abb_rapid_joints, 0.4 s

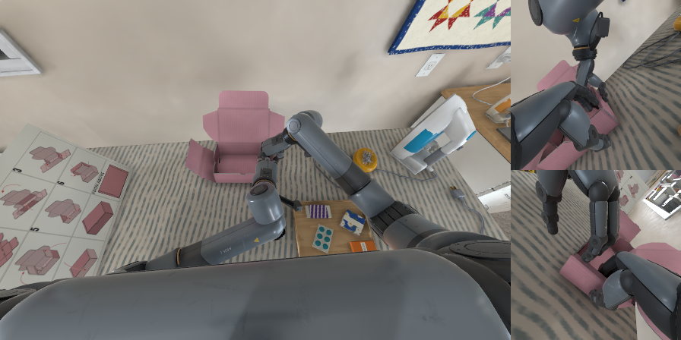R joints 20 28 -27 97 64 -78 -55, 512 -98 939, 2 0 -100, 2 100 0, 4, tips 16 38 122, 25 58 124, 6 58 123, -13 57 121. L joints 9 14 -68 109 -34 -76 63, 418 -73 982, 27 1 -96, -95 18 -26, 61, tips 17 -8 124, 27 -87 124, 6 -85 125, -16 -85 121. Torso joints 814. Base. Head -5 59. Camera 112 -5 1553, 51 -4 -86, -8 -100 0
T_ROB_R: MoveAbsJ [20.3,27.9,-27.5,97.1,64.0,-78.3,-55.1], vmax, fine, tool0;
T_ROB_R: g_MoveTo 3.6;
T_ROB_R: Set_thumb [15.5,38.2,122.1];
T_ROB_R: Set_index [24.5,58.3,124.1];
T_ROB_R: Set_middle [5.6,58.2,122.8];
T_ROB_R: Set_ring [-13.5,57.2,121.0];
T_ROB_L: MoveAbsJ [8.5,14.2,-67.7,109.0,-34.1,-75.9,63.2], vmax, fine, tool0;
T_ROB_L: g_MoveTo 61.5;
T_ROB_L: Set_thumb [17.0,-8.4,123.7];
T_ROB_L: Set_index [27.3,-87.4,123.8];
T_ROB_L: Set_middle [5.6,-85.3,124.8];
T_ROB_L: Set_ring [-16.0,-85.2,120.9];
Set_torso [813.8];
Set_base [0.0,0.0,0.0];
Set_head [-4.5,59.2];

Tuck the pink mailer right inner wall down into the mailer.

T_ROB_R: MoveAbsJ [20.6,27.4,-28.0,96.2,64.2,-78.1,-55.1], vmax, fine, tool0;
T_ROB_R: g_MoveTo 0.0;
T_ROB_R: Set_thumb [20.4,64.2,110.0];
T_ROB_R: Set_index [23.7,42.7,117.3];
T_ROB_R: Set_middle [5.6,52.4,120.1];
T_ROB_R: Set_ring [-13.6,54.0,119.2];
T_ROB_L: MoveAbsJ [9.0,13.6,-67.1,106.5,-31.3,-75.8,62.3], vmax, fine, tool0;
T_ROB_L: g_MoveTo 59.4;
T_ROB_L: Set_thumb [17.1,-8.2,123.7];
T_ROB_L: Set_index [26.3,-82.7,125.8];
T_ROB_L: Set_middle [5.6,-84.6,124.6];
T_ROB_L: Set_ring [-16.3,-85.0,120.9];
Set_torso [812.1];
Set_head [-4.4,59.0];
